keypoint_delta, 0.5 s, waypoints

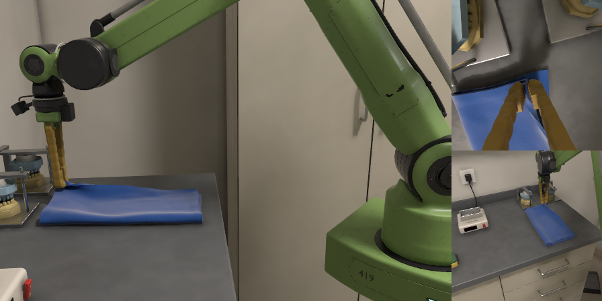R -372 335 923, 1 100 0, -2 0 100, 4. Camera 392, 0 28 96, 100 1 0

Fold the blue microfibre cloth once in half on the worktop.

R500514508498501495499501504
